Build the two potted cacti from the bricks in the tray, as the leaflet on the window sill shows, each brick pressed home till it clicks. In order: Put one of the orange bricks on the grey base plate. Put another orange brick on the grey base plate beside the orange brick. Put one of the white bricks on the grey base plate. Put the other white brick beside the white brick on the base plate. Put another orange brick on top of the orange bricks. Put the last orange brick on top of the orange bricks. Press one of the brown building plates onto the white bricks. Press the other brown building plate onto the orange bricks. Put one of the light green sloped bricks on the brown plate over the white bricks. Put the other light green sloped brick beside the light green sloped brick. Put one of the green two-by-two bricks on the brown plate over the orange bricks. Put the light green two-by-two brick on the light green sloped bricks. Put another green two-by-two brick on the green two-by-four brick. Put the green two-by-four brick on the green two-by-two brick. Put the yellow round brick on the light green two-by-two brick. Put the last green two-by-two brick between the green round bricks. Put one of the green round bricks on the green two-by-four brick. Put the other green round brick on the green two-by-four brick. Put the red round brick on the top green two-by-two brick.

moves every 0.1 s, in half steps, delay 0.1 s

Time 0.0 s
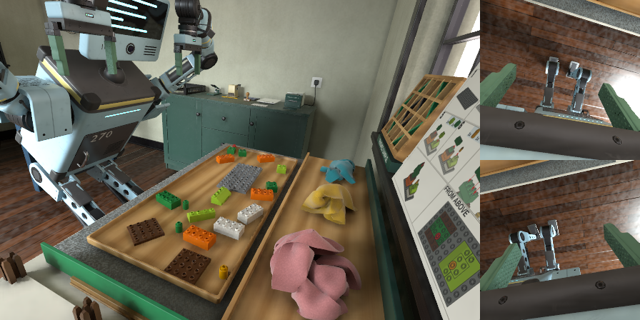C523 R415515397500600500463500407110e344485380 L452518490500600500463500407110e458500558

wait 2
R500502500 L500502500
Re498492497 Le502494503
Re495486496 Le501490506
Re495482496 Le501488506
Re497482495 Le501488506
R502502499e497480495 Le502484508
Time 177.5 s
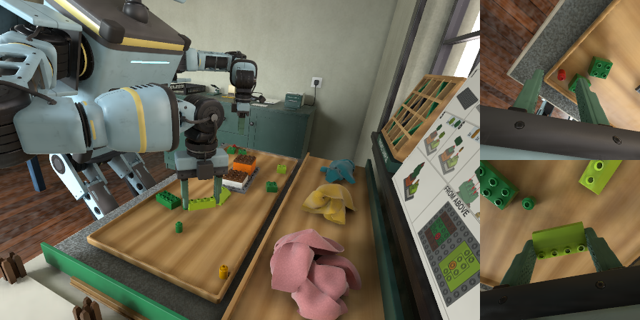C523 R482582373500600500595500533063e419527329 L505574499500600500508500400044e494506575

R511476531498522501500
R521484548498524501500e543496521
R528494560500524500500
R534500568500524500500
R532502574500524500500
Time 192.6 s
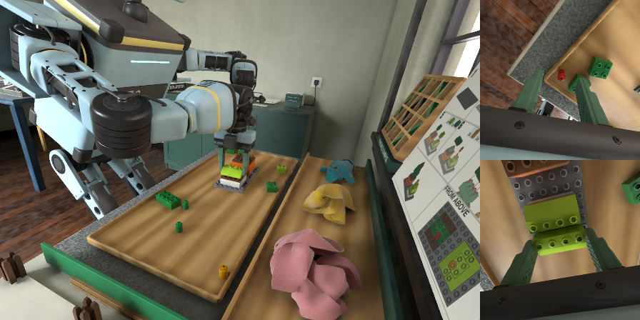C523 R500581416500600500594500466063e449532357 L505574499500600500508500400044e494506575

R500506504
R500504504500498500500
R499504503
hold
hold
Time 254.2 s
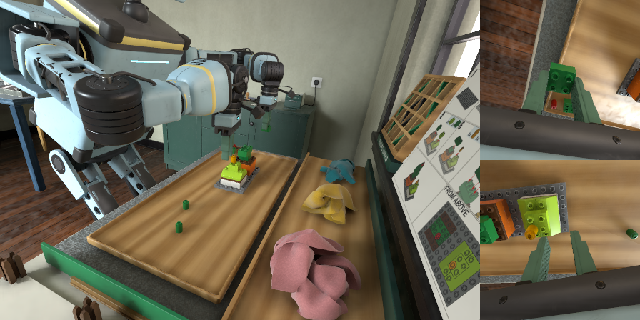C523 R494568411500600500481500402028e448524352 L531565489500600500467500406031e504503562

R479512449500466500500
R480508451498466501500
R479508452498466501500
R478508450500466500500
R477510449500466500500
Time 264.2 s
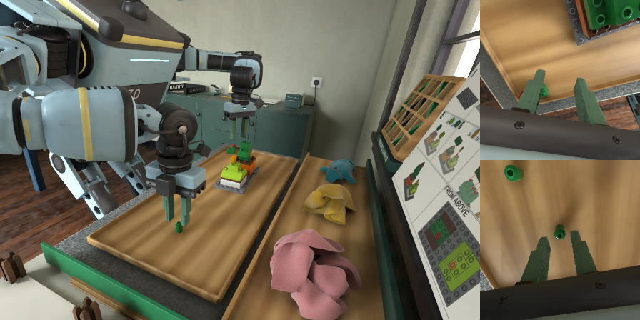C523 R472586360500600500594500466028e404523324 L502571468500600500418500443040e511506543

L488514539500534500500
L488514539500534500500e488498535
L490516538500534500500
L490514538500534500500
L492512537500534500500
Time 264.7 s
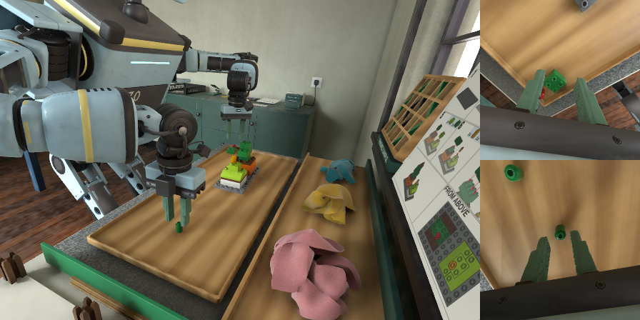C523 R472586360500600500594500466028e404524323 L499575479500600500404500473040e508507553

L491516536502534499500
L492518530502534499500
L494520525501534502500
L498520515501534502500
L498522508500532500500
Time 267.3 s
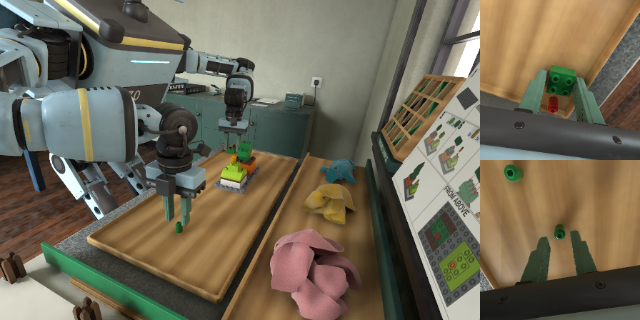C523 R472586360500600500594500466028e404523323 L497590487500600500402500521031e504514560

hold
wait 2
L502492499
L502482499
L501474502
L501470502
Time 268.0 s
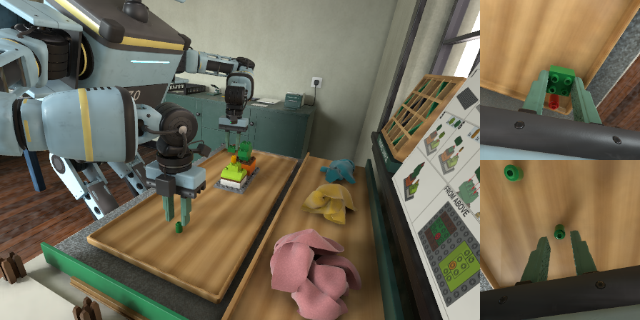C523 R472586360500600500594500466028e404523323 L497588486500600500402500521031e504513560

L501466502
L502462499
L502464499
L503466501e498478504
L508468502500504500500
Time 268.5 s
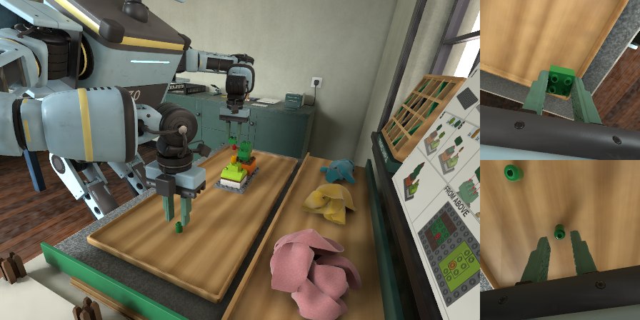C523 R471586360500600500594500466028e404523323 L498578487500600500402500521031e503509562

L516468504500506500500
L526470508500506500500
L535468512500506500500
L539470514500506500500
L539472514500506500500
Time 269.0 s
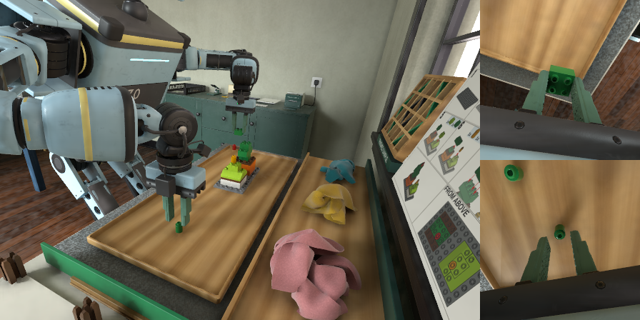C523 R472586360500600500594500466028e404523324 L504569489500600500403500526031e502504565

L541472515500506500500
L541472515500508500500
L536474514500506500500
L530478512500504500500
L523482512500504500500
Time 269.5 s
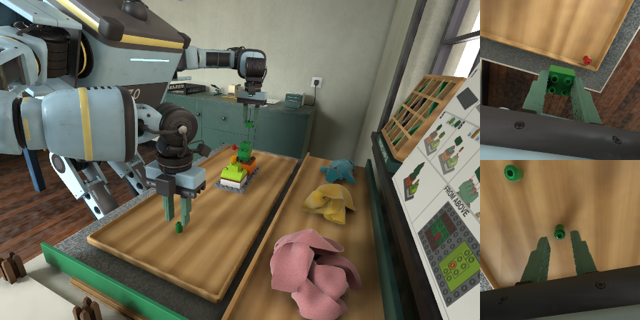C523 R472586360500600500594500466028e404523324 L515562493500600500405500532031e499501568

L517486509
hold
L503498501
hold
hold
hold
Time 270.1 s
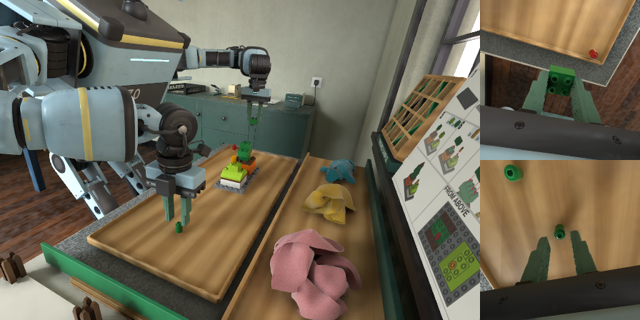C523 R472586360500600500594500466028e404523324 L518559494500600500406500533031e498501569

R499504498
R501510497
R501512497
R499512498
R499512498
R499512498
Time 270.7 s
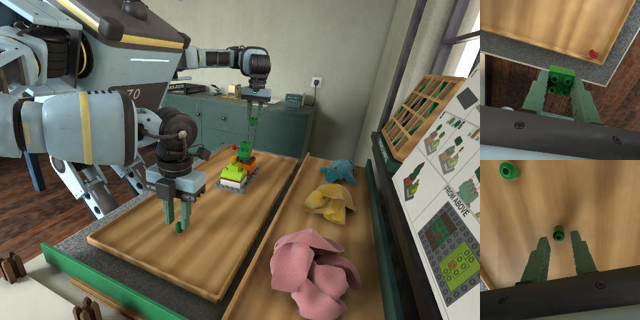C523 R472588359500600500594500466028e403524324 L518559494500600500406500533031e498501569

R498510501
R499510503
R499510503
hold
R500502500
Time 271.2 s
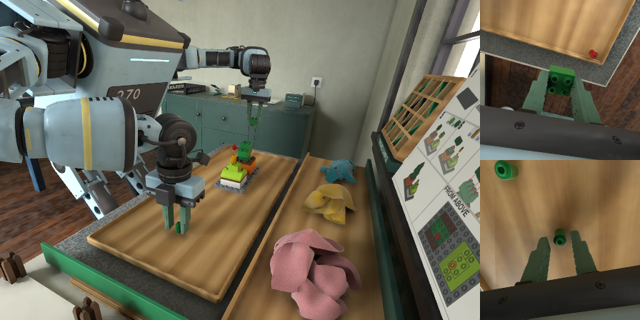C523 R471591359500600500594500466028e403525324 L518559494500600500406500533031e498501569

hold
hold
R501500502500500500472
hold
R500500500
hold
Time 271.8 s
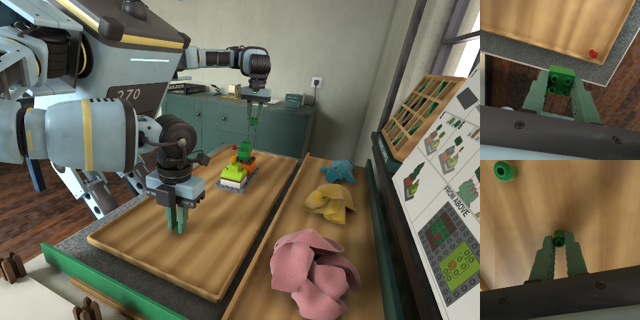C523 R471591359500600500594500466015e403525324 L518559494500600500406500533031e498501569

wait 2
R500492500
R497482499
R500474500
R502470499
R502470499
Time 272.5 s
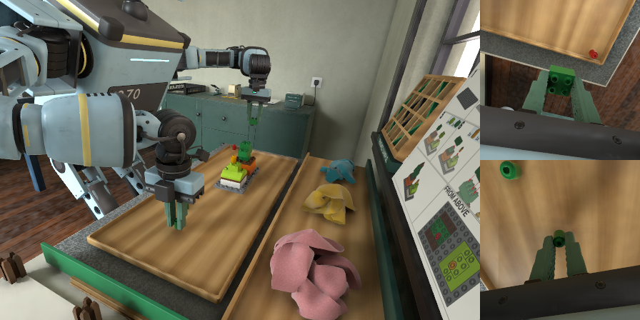C523 R471589359500600500594500466014e403524324 L518559494500600500406500533031e498501569

R501470497
R499468498
R499468498
R500470500
R501470502
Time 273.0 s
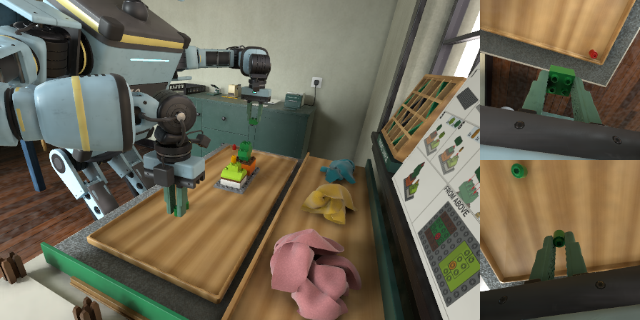C523 R471579359500600500594500466014e403521323 L518559494500600500406500533031e498501569

R501466502
R499466503
R500468500
R503470501
R505470504
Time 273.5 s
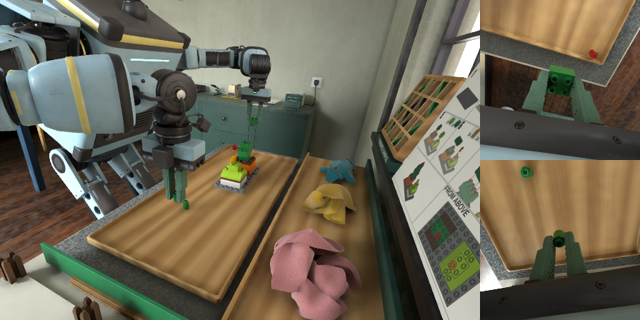C523 R471570359500600500594500466014e403518323 L518559494500600500406500533031e498501569

R507470512
R518478534
R527488554
R531494568e562500519
R531496572 Le500494500
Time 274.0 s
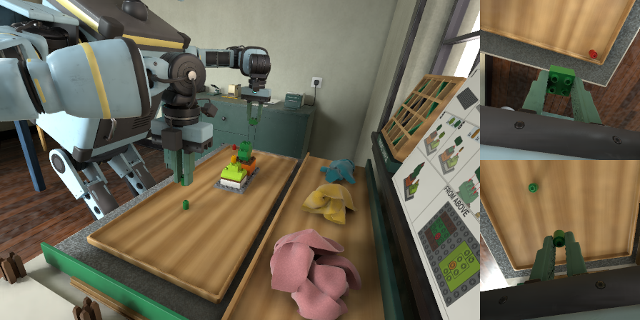C523 R474564365500600500594500466014e411517325 L518559494500600500406500533031e499501569

R534498573
R536500572
R535504570
R535502570
R533502571
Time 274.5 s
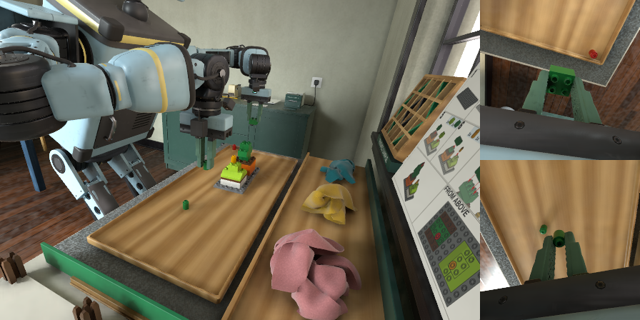C523 R484563386500600500594500466014e429518333 L518559494500600500406500533031e499500569

R531500572
R531500572
R529500573
R529500573e552496553
R529500573
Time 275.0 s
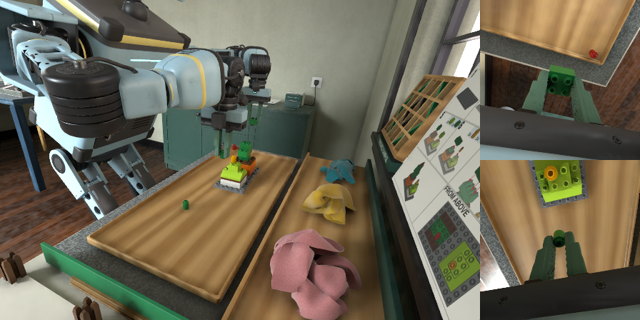C523 R492564404499600500594501466014e445520347 L518559494500600500406500533031e499500569

R529500573
R531498572
R533500571
R534502568
R525508550
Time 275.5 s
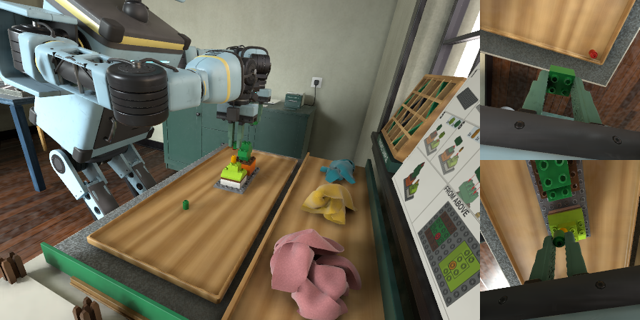C523 R501564426499600500594500466014e457519364 L518559494500600500406500533031e499500569

R515514529
R507516512
R502512503
R500506500
hold
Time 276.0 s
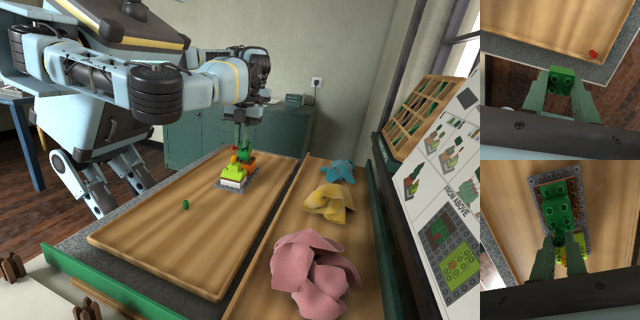C523 R505567434500600500594500466014e461520372 L518559494500600500406500533031e499500569

hold
R498502504
R496504505
R497504506
R501502506
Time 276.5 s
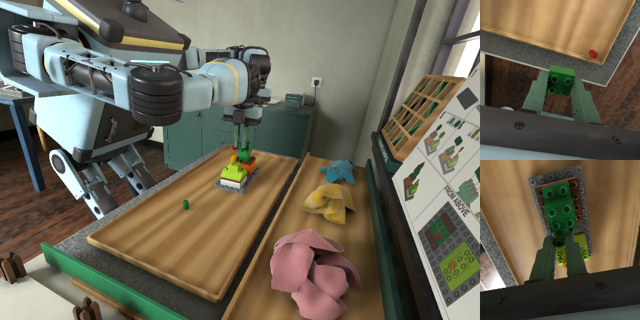C523 R505567435500600500594500466014e461521372 L518559494500600500406500533031e499500569

hold
hold
hold
R497502499
hold
R500500500
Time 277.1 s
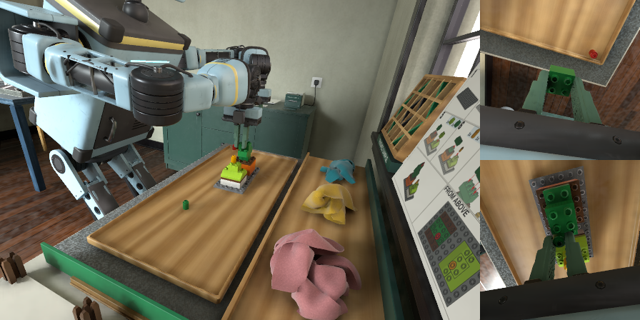C523 R505568436500600500594500466014e461521372 L518559494500600500406500533031e499500569

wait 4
R502502499
hold
hold
hold
R501502502
hold
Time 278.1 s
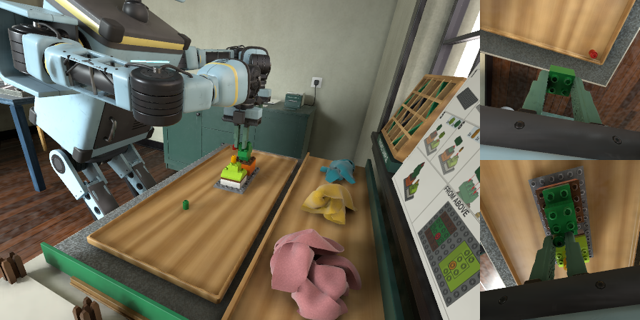C523 R505568435500600500594500466014e461521372 L518559494500600500406500533031e499500569

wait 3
R500504500
R500506500
hold
R500508500
R500508500498502501500
hold
R500508500500500500500
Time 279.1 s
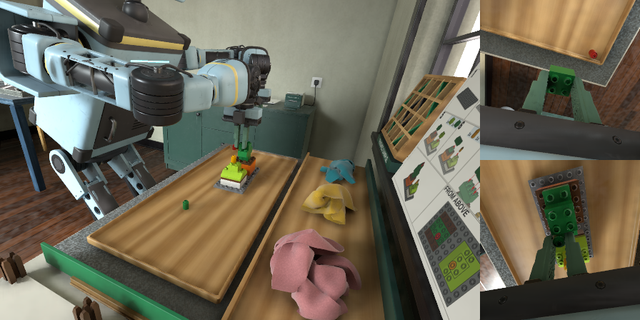C523 R505568436500600500594500465014e461521373 L518559494500600500406500533031e499500569

hold
R500506500
hold
hold
R500502500 L500500500
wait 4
R500500500
hold
hold
hold
R502500499
hold
hold
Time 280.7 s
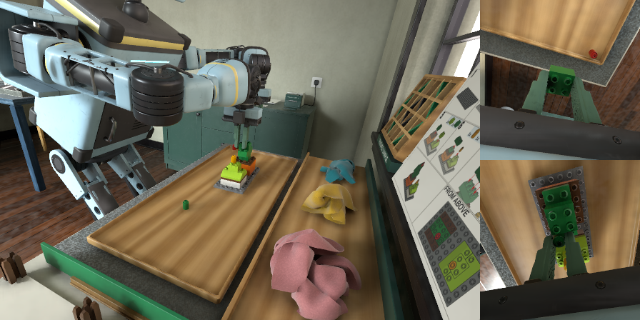C523 R505568436500600500594500466014e461521373 L518559494500600500406500533031e499500569

hold
hold
R498500501
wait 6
R502500499
hold
hold
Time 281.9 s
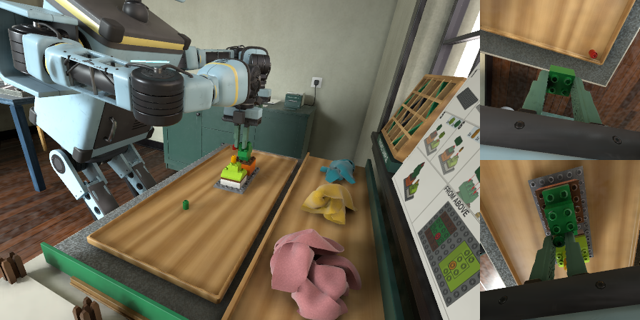C523 R505568436500600500594500466014e461521373 L518559494500600500406500533031e499500569

hold
R500502500
R500504500
R500508500
R500508500
R500508500
hold
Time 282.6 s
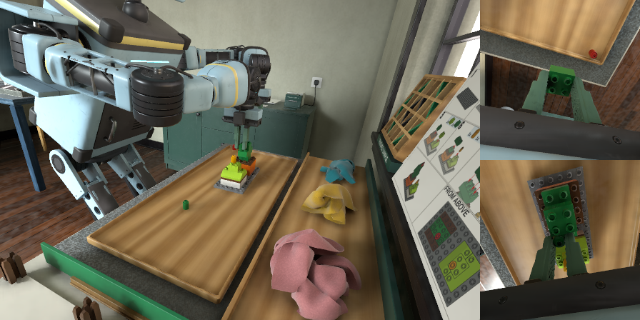C523 R505569436500600500594500466014e461521373 L518559494500600500406500533031e498500569

R500506500
hold
hold
R500508500
hold
hold
R500500500
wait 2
R499500498500500500515
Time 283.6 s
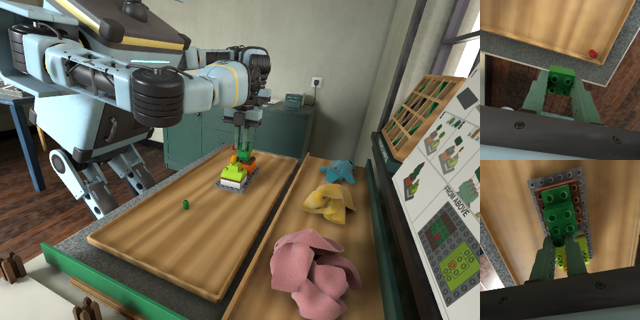C523 R505569436500600500594500466014e461522373 L518559494500600500406500533031e499500569

R499500498500500500514
hold
hold
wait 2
R500490500
R498482497
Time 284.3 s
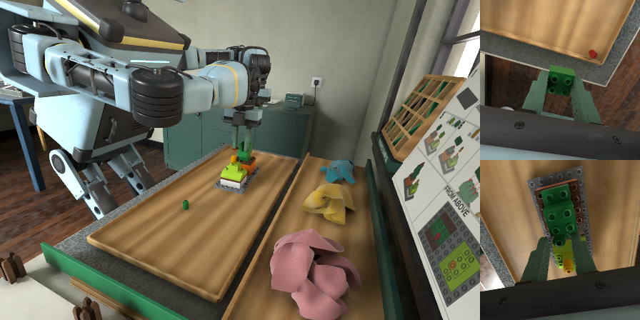C523 R505569435500600500594500466028e461522373 L518559494500600500406500533031e499500569

R487484478
R475490457
R465502444
R461514437
R459518438
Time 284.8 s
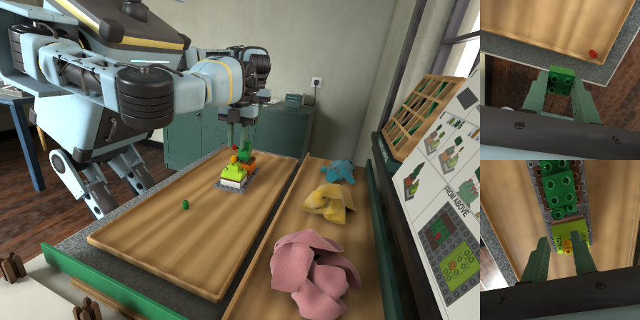C523 R500566427500600500594500466028e457521364 L518559494500600500406500533031e498500569

R457516439
R459516438e454504441
R459518434
R458518432
R456518430
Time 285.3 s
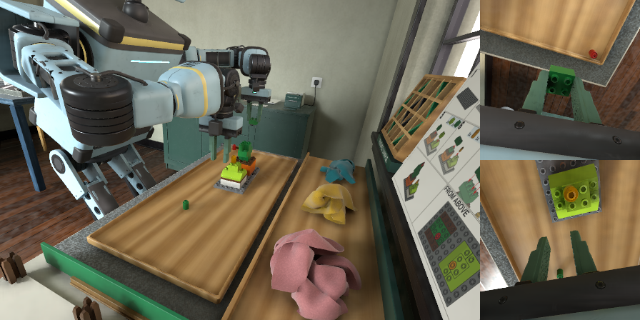C523 R489571410500600500594500466028e444524347 L518559494500600500406500533031e498500569

R458518432
R459520434
R458520437
R457522439
R465528453498498501500e449498472
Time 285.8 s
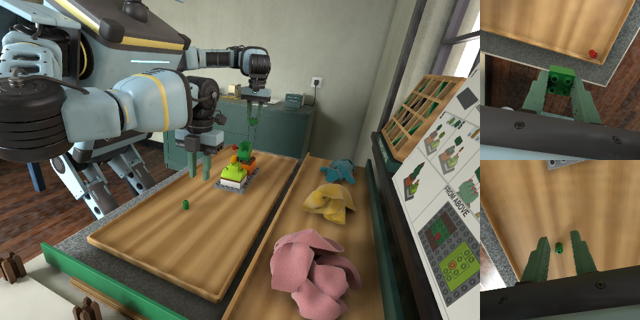C523 R478575393500600500594500466028e426526333 L518559494500600500406500533031e498500569

R478532471
R490530487
R496528498
R498520501
R500514500
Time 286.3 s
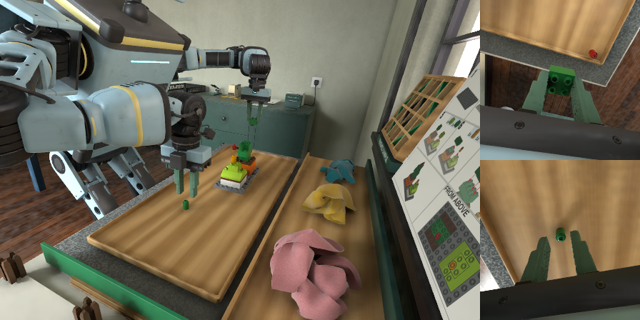C523 R472584384500600499594500467028e417527329 L518559494500600500406500533031e499500569

hold
R500502500
hold
hold
R499502498
R498504497503502501500
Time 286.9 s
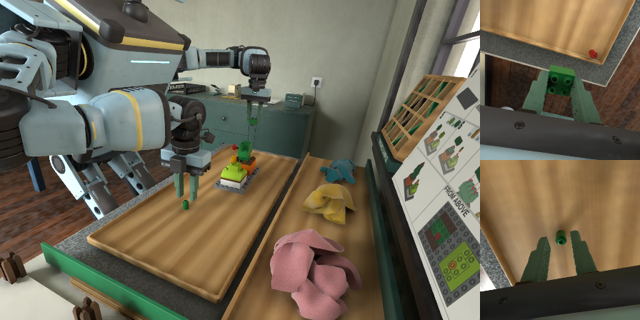C523 R471586384500600499594500467028e417528329 L518559494500600500406500533031e499500569

R498508497
R499510498
R500512500
R500512500
R498512501
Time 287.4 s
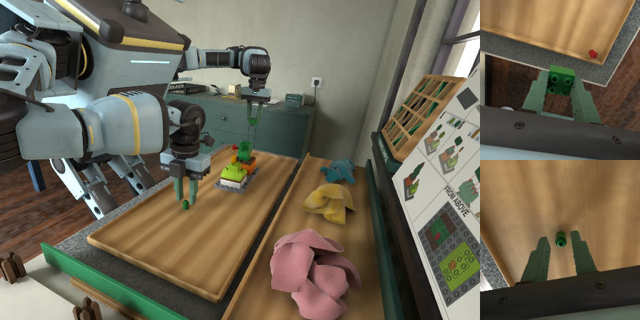C523 R471588383500600500594501466028e416529329 L518559494500600500406500533031e499500569

R501512502
R503510501
R500506500
hold
R500500500
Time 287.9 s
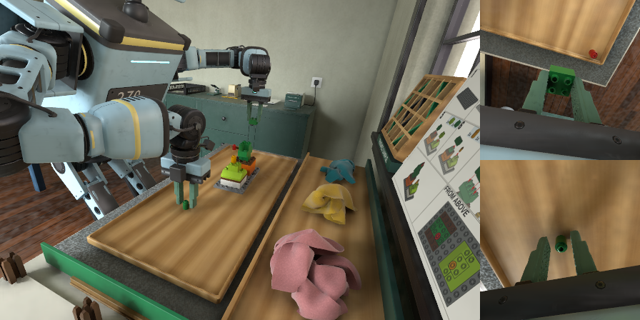C523 R471591384500600501594501466028e416530330 L518559494500600500406500533031e499500569

hold
R500500500500500500472
hold
R500500500
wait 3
R501492502
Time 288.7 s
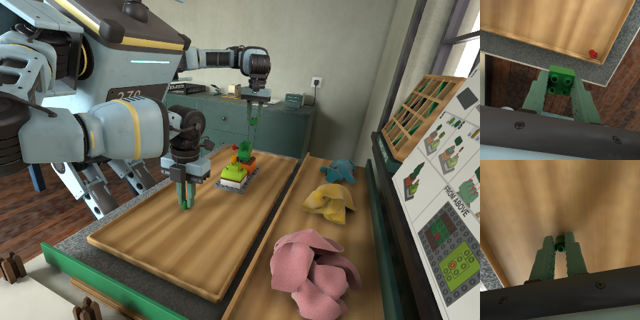C523 R471591384500600501594501466015e416530330 L518559494500600500406500533031e499500569

R499482503
R499476503
R500472500
R503470501
R503470501
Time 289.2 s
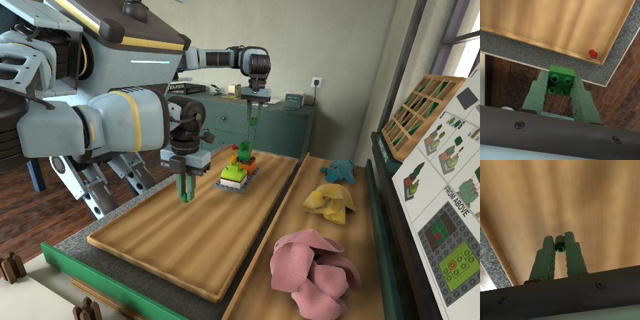C523 R471585384500600500594500466015e417529329 L518559494500600500406500533031e499500569

R504470502
R502472503
R500472504
R500470504
R500470504e507480500
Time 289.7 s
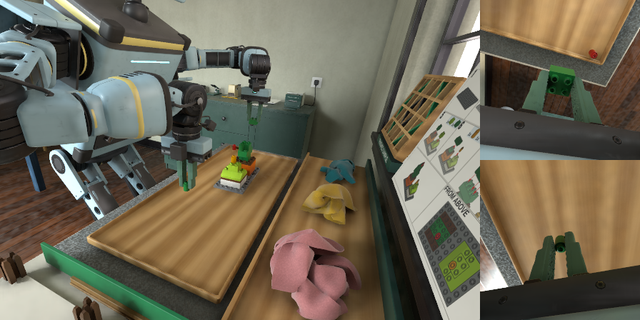C523 R472578385500600501594500466015e418525329 L518559494500600500406500533031e499500569

R502470503
R506470506
R507470512
R513472522
R520476534
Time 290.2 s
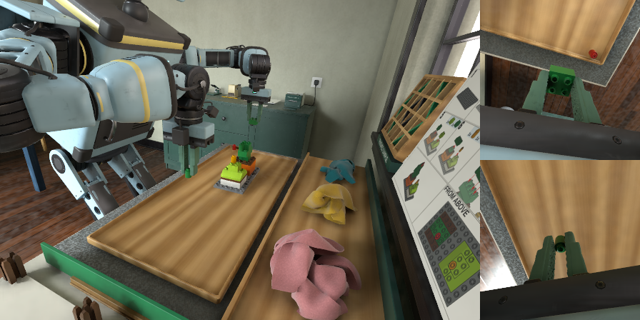C523 R473568387500600501594500466015e421521329 L518559494500600500406500533031e499500569

R526482545
R533486552
R537486555
R537484555
R535484556
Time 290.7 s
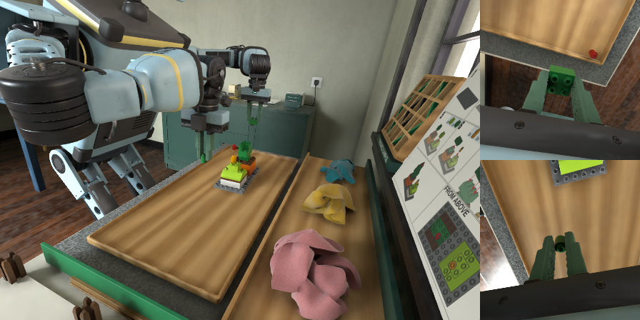C523 R481564400499600500594501466015e435520338 L518559494500600500406500533031e499500569

R534484557e552486544
R534484557
R537484555
R537486555
R535488559
